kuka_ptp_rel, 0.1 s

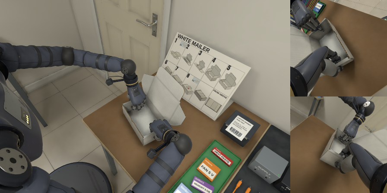R joints 25 28 -18 87 81 -83 -67, 510 -156 846, 4 25 -97, 10 96 25, 0, tips 15 37 122, 17 54 123, 6 47 64, -10 43 56, -22 42 51. L joints 58 22 -69 82 72 -76 -40, 520 48 837, 3 28 -96, 3 96 28, 4, tips 15 -34 124, 22 -52 122, 4 -54 122, -12 -53 120, -27 -56 108. Torso joints 704. Base. Camera 245 -478 1569, 37 55 -75, 84 -55 1

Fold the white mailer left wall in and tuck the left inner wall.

L: PTP_REL {A1 0.19, A2 -0.45, A3 -0.29, A4 -0.45, A5 -0.54, A6 -0.36, A7 0.68}
L: GRIP(0.0)
